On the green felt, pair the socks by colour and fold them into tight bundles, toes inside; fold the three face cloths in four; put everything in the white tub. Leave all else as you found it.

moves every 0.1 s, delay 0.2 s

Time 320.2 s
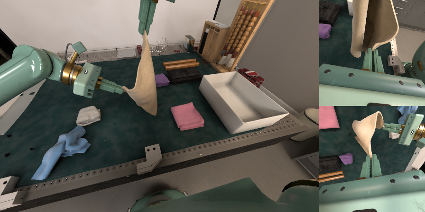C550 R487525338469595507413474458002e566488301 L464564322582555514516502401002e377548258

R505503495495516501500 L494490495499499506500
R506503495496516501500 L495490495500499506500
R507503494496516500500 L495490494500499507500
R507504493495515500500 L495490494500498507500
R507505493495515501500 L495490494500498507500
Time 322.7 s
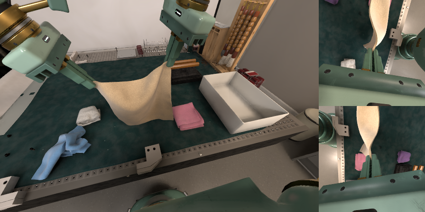C550 R505540321474596510452479585002e588488294 L452545305533592521526512404002e378514255

R509507489496514501500e510504497 L498496491501498508500
R509507491496513501500e511510502 L498497491501499507500
R506505495497509500500e507508503 L499498494500499504500
hold
hold
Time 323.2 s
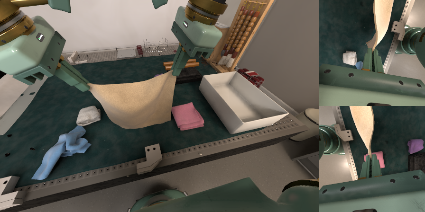C550 R510544316475596509475484595002e593491293 L451544301520595523527517405002e379509254

hold
hold
hold
hold
L500499499
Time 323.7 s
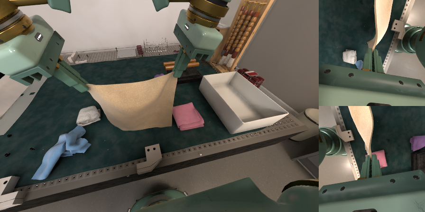C550 R510544316475596509476485596002e593491293 L451544300520595522527516405002e379509254

hold
hold
hold
hold
hold
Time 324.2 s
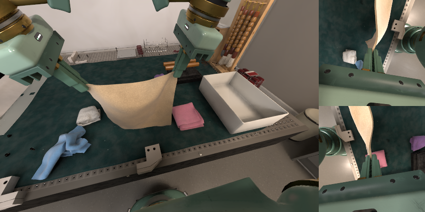C550 R510544316475596509476485596002e593491293 L451544300520595522527516405002e379509254

hold
hold
hold
hold
hold
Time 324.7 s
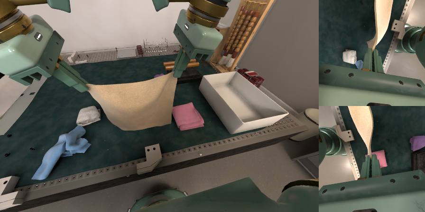C550 R510544316475596509476485596002e593491293 L451544300520595522527516405002e379509254

hold
hold
hold
hold
hold
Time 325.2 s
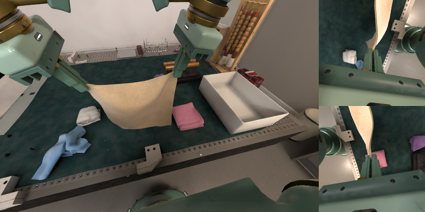C550 R510544316475596509476485596002e593491293 L451544300520595522527516405002e379509254

hold
hold
hold
hold
hold
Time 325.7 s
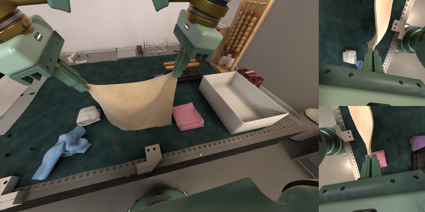C550 R510544316475596509476485596002e593491293 L451544300520595522527516405002e379509254

hold
hold
hold
R505504489501500501500 L501505487501500502500
R509509479502500501500 L502509476501500503500
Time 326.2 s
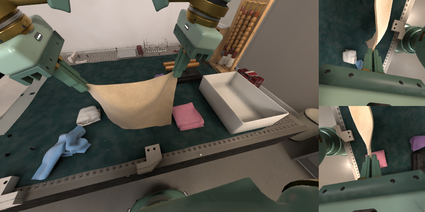C550 R510544316475596509476485596002e593491293 L451544300520595522527516405002e379509254

R510512478503500501500 L502511476501500503500
R507513486 L500513484501500502500
R504516496501501500500 L498517495501500501500
R501518502501501500500 L498518501501499500500
R499518505 L499517505501499500500
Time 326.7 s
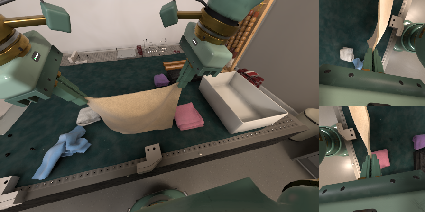C550 R513550309474596512476481595002e598494291 L451549292516596524527519406002e377510251

R498517508501500500500 L499516508
R497513513 L498514512
R496510518499500500500 L496510517499501500500
R495508522497500500500 L494508522498501500500
R494508525496500499500 L493507525497500499500
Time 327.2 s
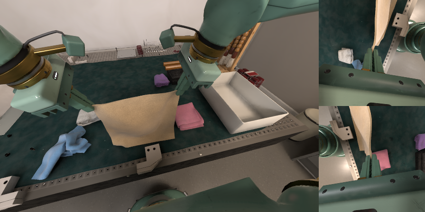C550 R512558313474596513476480595002e597497295 L450558296516596525527520406002e377515254

R494508526496500499500 L492507525496500499500
R493508525497500499500e485503511 L492507524496500499500
R494508523497500499500e485503510 L494508522497500499500
R495509520497500499500e486504510 L495510520497500499500
R496510518497500499500 L495511519497500500500
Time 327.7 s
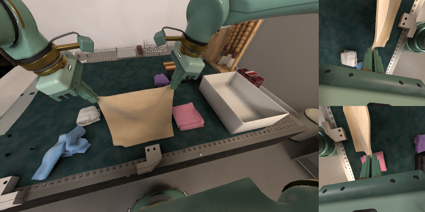C550 R509563326476597506476488596002e589499301 L446562309518597517526512404002e379520259

R496511516497500499500 L495512518497500500500
R496513515497499499500 L495513516497500500500
R495513515497499498500 L495514515497501500500
R496514515497500498500 L496514515497501500500
R496515515 L496514515497500500500
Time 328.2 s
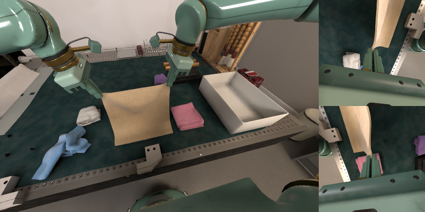C550 R507569335478598500474494596002e582503307 L444568319518598511526506404002e382524264

R496515515498500499500 L496514516
R496514516498500499500 L497514516498500500500
R495514517498500499500 L496515517498500499500
R495514517498500500500 L496515517
R495514516 L495514517499500500500
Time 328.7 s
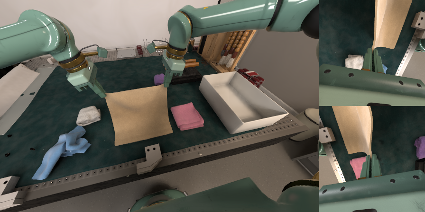C550 R504577344481598495474499597002e575508312 L442576327519598506525501403002e386529270

R496514515499500500500 L495513516499500500500
R497515516499500499500 L496514516499500500500
R496516516 L497515516499500499500
R496515516499500500500 L496516516
R496514516499500500500 L496516516499500500500
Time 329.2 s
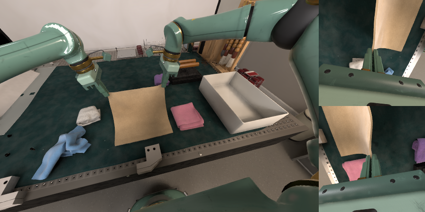C550 R502584352481598492474502596002e569514315 L439583335520598504525498403002e390533273

R496515516 L496516515
R497515515500500500500 L497515514
R498510509 L498509508
hold
L500499499
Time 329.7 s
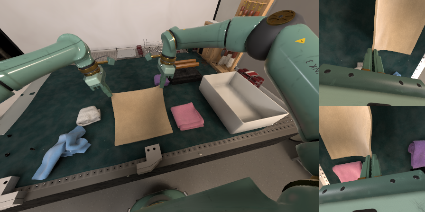C550 R500593361482598491474504596002e560522318 L437593344520598501525496403002e397539278

hold
hold
hold
hold
R499499499
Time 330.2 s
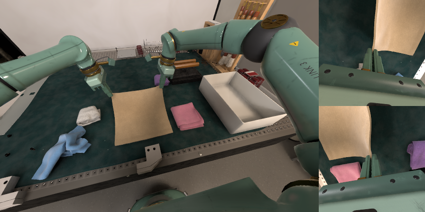C550 R500593361481598491474504596002e560522318 L437593344520598502525497403002e397539278

hold
hold
hold
R503497491501500500500 L502496491501500500500
R505494482503500500500 L503494481503500501500
R505493476505500500500 L503493476504499502500e479491485
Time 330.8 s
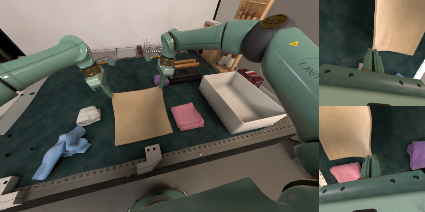C550 R499593361482598491474504596002e561521318 L437593344520598502525497403002e395539278

R505495475505501500500 L504494476504499502500
R505497477504501500500 L504496477503500502500
R506498478504500500500 L504498477503500502500
R506500477504500500500e516489494 L504500477504500502500
R506503477505501500500e514490493 L505503477505500502500
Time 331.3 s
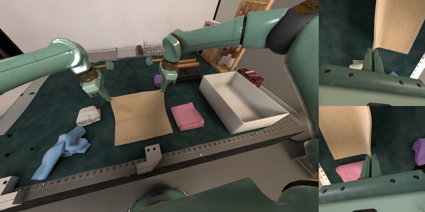C550 R502591349481598500475496597002e572515314 L439590333516598509526505404002e386536270

R506505477505501500500e511491494 L505506477505499502500
R506508477505500500500 L505508477504499503500
R505508478506500500500 L505508478504500503500
R506509478506500500500e512501497 L505510478505500503500
R505510479506501500500e513507499 L505512478505499502500
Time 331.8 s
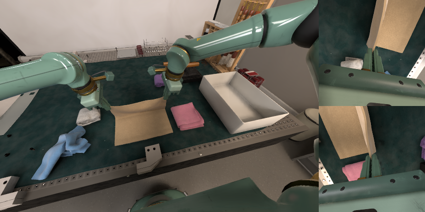C550 R505593338481598509475486596002e579511311 L442593321512598518526514405002e381536264

R505513480506501500500e511512501 L506513480505499502500
R505515480506500501500e509516502 L506515481505500503500e499505498
R504516481506500501500e509518502 L505517481506500503500e497509496
R504517482506501501500e506519503 L504517482506500502500
R503518483506501501500e504524504 L503517482506499502500
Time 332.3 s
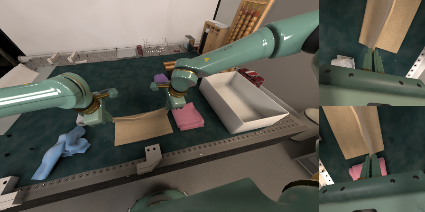C550 R508600327480596520476476594002e584517312 L445600311507596527526525407002e378539261

R503517484506500501500e504524503 L504517483505499502500
R504518484506500500500e504526503 L504517484505500502500
R504516485506501501500e503525502 L503516486505500502500
R504517486505501501500e504529501 L503517486505500502500
R503515489504500501500e505528500 L503515488504500502500
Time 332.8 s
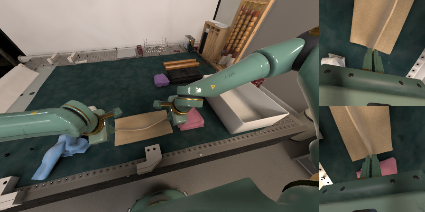C550 R510610319480593530477466591002e586530314 L446610302503593537526535410002e377547259

R503512490503500501500e505523499 L504512490503500501500
R504510491502500500500e504518498 L503510490
R503507492e503513498 L502508492501500500500
R502506493e502511499 L501506494
R502505495e502510499 L501505495
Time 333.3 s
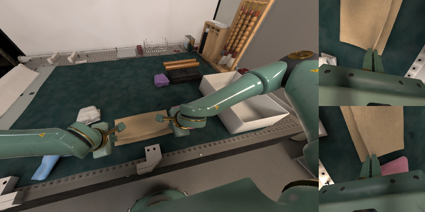C550 R511616314479591535478461589002e588541313 L448616297501591541525540412002e378552259

R501502498
hold
hold
R500500499
hold
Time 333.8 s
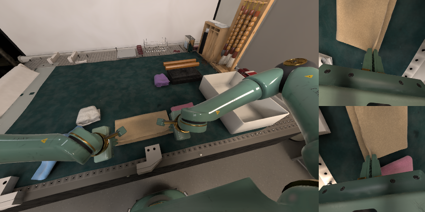C550 R512618312479591535478461589002e589543313 L448618295501591542525540412002e378553259

hold
R500499499500500500514 L500499499500500500514
R501499498500500500517e503506498 L501499498500500500517
R501499497e504508497 L501499497
R501499497500500500506e504508497 L501499496500500500507
R501499496e503507498 L501499496
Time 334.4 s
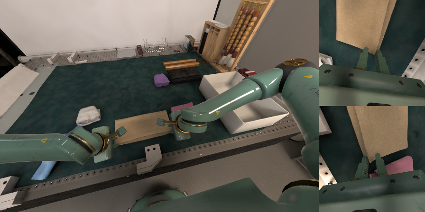C550 R512618311479591535478461589019e590545312 L449618295501591542525540412019e378553259

R502499496500500500505e503506498 L501498496500500500504
R502495495 L501495495
R503491495499500500503 L500490493499500500504
R504486494498500499500 L499486492498500500500
R505483495497500499504 L498482493497500499504
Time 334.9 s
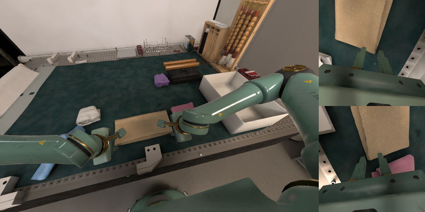C550 R513616309479591535478461589033e591546311 L449616292501591541525540412034e378552259

R504479497496500499500 L497480495495500499500
R504477498494500499504 L497477497494500499504
R504474500493500498500 L497474499493500498500
R504474501492499498500 L497473500492501498500
R502482501e504487497 L498482500
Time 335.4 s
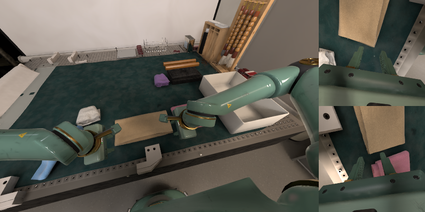C550 R515606308480594527478468592041e595539310 L448606290503594534526532409042e375543257

R501493500e501492499 L500493500
L500499500499500500500
hold
hold
hold
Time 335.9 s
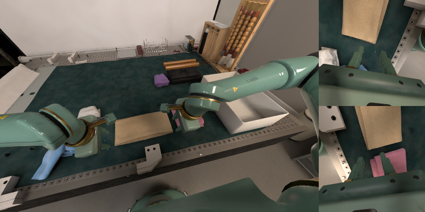C550 R516600308482596522476474594041e596536309 L447600290505596528526526407042e375539257

hold
L499501500
hold
hold
hold
